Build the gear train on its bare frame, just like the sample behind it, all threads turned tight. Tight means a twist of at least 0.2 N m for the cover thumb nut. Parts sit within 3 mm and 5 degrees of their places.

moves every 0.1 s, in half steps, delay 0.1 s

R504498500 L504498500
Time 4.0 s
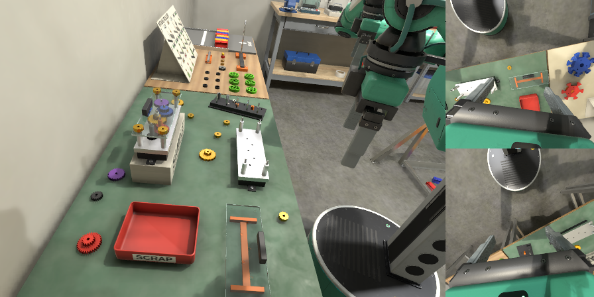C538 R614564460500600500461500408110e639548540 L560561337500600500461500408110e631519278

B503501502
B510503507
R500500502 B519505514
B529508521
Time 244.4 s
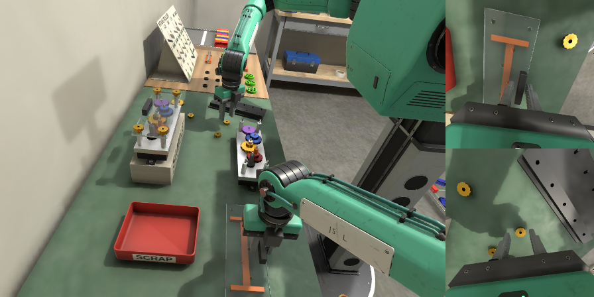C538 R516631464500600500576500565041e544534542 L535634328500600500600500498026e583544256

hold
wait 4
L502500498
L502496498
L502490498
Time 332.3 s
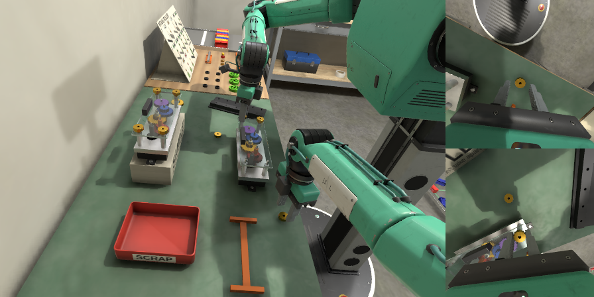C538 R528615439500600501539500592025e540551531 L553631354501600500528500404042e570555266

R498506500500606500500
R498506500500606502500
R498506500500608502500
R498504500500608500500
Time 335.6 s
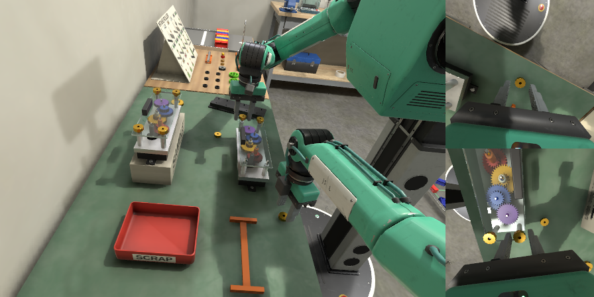C538 R528616440500600500401500488036e558585524 L553631354501600500528500404042e570555266

R502498500500402500500e472458517
R504498502500396500500e472454517
R502498502500394500500
R502498500500394500500
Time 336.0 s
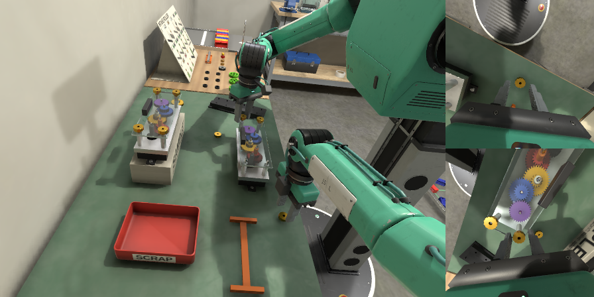C538 R528616440500600500429500430036e553577527 L553631354501600500528500404042e570555266

R502498502500396500500
R504498502500396500500
R502498502502396500500
R502498502502396498500e478462507
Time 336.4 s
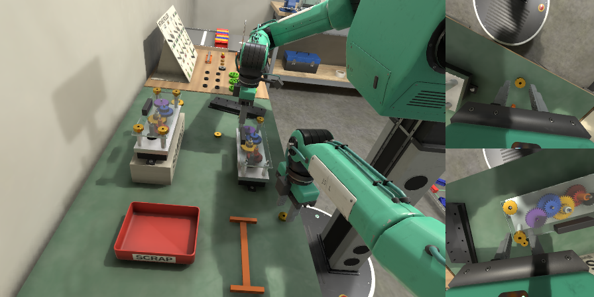C538 R528616440499600500498500400036e549570530 L553631354501600500528500404042e570555266

R502498502500396498500e478460507
R502498500500396500500
R502498500500394500500
R502498502500394500500
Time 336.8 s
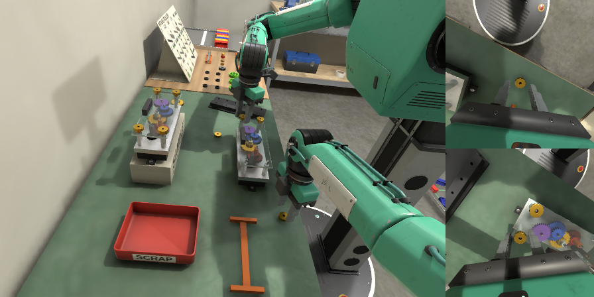C538 R528616440500600500568501427036e545563531 L553631354501600500528500404042e570555266

R502498502500396500500
R502498502500396500500
R502498500500394500500e484466498
R502500500500394500500e484466498
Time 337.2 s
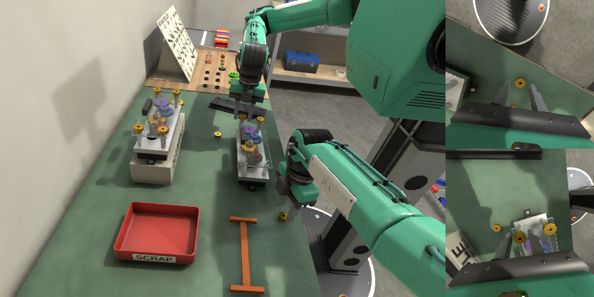C538 R528616440500600500600500496036e542557531 L553631354501600500528500404042e570555266

R502500500500396500500e486468498
R502498502500396500500
R500496502500396500500
R500498500500396500500
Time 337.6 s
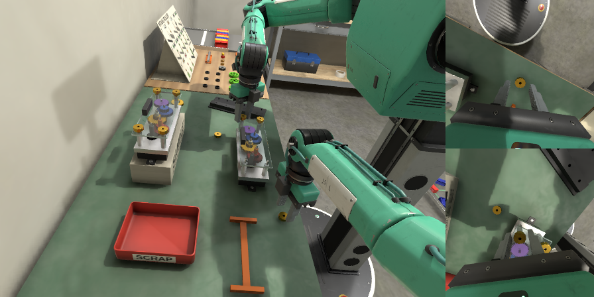C538 R528616440500600500574500567036e539549531 L553631354501600500528500404042e570555266

R502498500500396500500
R502498500500394500500
R502498502500394500500
R502498502500396500500
